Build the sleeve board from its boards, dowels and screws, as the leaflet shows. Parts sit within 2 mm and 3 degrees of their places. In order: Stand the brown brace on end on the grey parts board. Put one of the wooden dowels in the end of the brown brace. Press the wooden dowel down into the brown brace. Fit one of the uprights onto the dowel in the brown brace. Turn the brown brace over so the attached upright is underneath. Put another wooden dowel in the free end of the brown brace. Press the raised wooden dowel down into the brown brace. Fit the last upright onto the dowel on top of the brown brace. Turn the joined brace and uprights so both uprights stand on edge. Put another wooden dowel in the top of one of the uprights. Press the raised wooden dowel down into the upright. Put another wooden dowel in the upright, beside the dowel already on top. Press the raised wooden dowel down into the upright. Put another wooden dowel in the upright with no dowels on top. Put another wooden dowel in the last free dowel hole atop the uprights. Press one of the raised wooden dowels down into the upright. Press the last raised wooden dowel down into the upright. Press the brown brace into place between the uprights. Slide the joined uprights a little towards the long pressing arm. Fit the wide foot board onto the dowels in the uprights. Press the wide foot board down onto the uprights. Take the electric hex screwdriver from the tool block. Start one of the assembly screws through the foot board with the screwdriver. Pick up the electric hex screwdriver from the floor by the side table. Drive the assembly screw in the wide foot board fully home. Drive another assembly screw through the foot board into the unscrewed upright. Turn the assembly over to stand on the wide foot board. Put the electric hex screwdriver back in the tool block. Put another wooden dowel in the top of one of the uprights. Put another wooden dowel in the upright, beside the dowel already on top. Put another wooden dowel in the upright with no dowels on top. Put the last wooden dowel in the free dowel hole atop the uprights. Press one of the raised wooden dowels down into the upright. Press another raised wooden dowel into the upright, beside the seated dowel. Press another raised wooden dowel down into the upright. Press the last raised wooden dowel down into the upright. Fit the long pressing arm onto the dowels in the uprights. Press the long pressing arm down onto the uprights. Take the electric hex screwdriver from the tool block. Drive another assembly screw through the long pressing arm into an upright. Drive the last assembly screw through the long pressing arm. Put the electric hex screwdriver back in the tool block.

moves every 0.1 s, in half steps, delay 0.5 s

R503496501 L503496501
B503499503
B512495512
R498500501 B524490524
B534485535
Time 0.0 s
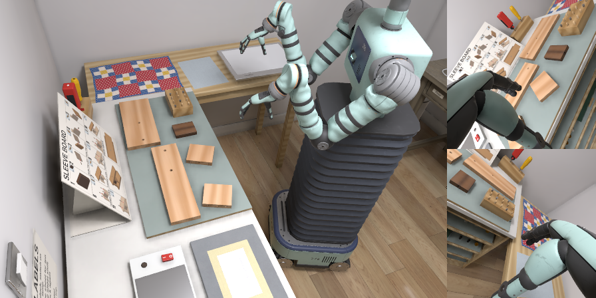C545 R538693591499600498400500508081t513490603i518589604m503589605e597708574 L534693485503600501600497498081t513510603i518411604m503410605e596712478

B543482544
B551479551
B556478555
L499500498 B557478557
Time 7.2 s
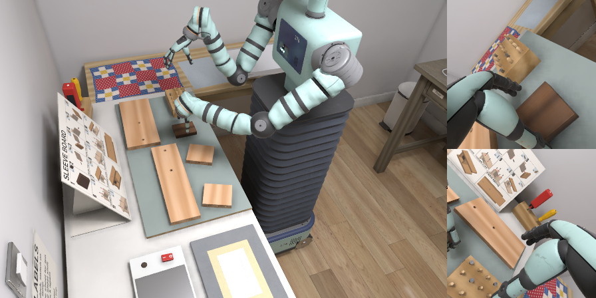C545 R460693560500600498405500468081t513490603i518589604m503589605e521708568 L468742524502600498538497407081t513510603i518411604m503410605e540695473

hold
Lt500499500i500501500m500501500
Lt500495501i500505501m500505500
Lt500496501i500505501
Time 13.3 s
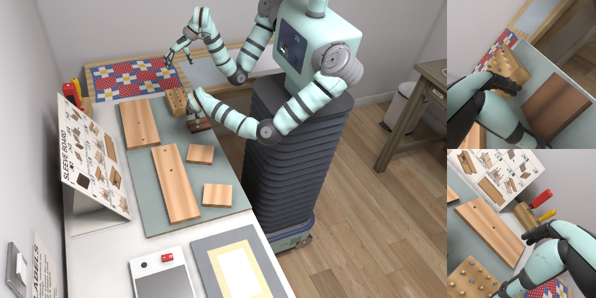C545 R460693560500600498405500468081t513490603i518589604m503589605e521708568 L480738531502600498542497409081t513510603i518411604m504410606e546700467

hold
hold
hold
L503500501
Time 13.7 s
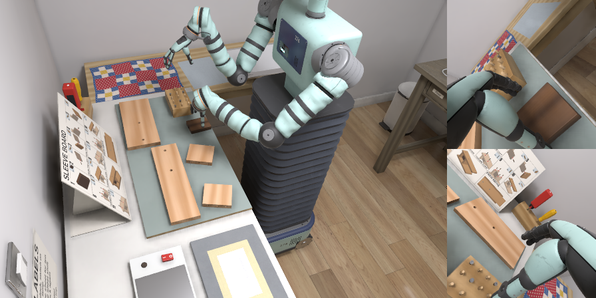C545 R460693560500600498405500468081t513490603i518589604m503589605e521708568 L483738533502600498543498410081t513511603i518411604m504410606e548701467

L503502501
L503504501
L503506501
L503506501
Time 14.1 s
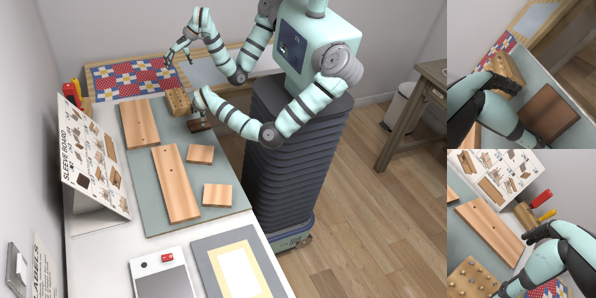C545 R460693560500600498405500468081t513490603i518589604m503589605e521708568 L483738533502600498543498410081t513511603i518411604m504410606e548701467

L503506501
L502506499
L502506499
L503508501
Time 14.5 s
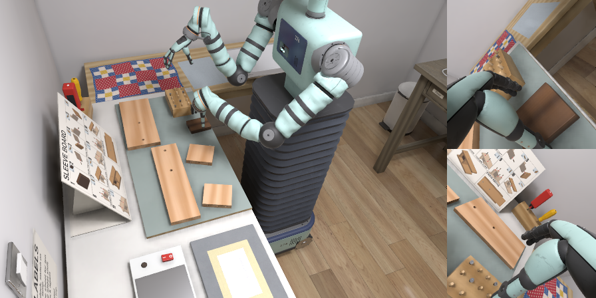C545 R460693560500600498405500468081t513490603i518589604m503589605e521708568 L483739533502600498543498410081t513511603i518411604m504410606e548701467

L504508502
L503506501
L503506501
L503506501
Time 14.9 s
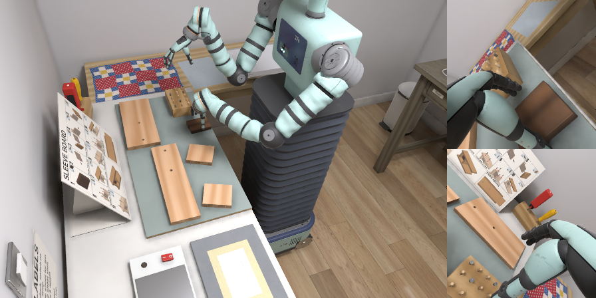C545 R460693560500600498405500468081t513490603i518589604m503589605e521708568 L483741533502600498543498410081t513511603i518411604m504410606e549702467

L503508501
L501508502
L501508502
L503506501
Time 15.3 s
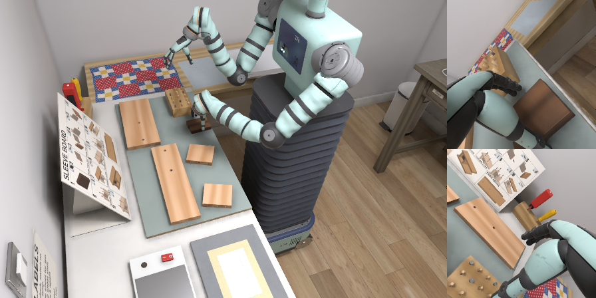C545 R460693560500600498405500468081t513490603i518589604m503589605e521708568 L483744533502600498543498410081t513511603i518411604m504410606e549702468

L503506501
L502506499
L502506499
L503496501
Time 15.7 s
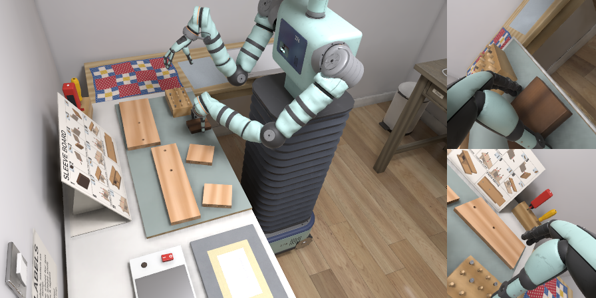C545 R460693560500600498405500468081t513490603i518589604m503589605e521708568 L483746533502600498543498410081t513511603i518411604m504410606e549703469

L503496501
hold
hold
hold
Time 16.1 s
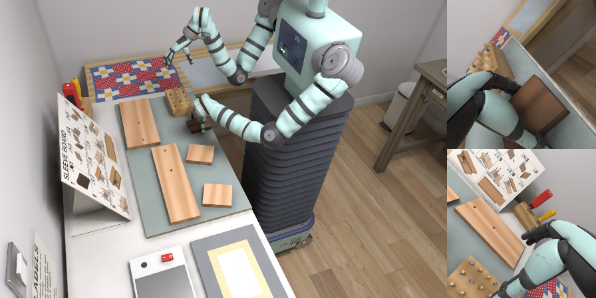C545 R460693560500600498405500468081t513490603i518589604m503589605e521708568 L483747533502600499543498410081t513511603i518411604m504410605e550703469

hold
L499496498
L498494497499498498500m500501499
L501494497
hold
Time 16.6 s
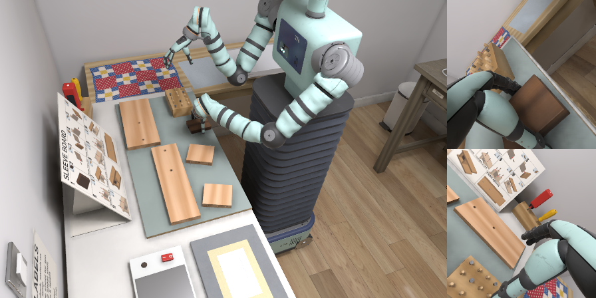C545 R460693560500600498405500468081t513490603i518589604m503589605e521708568 L483747533502600498543498410081t513511603i518411604m504410606e550703469

L502496499m500499500
hold
hold
Lt500498501i500505501m500504501
Lt500496501i500508501m500506500
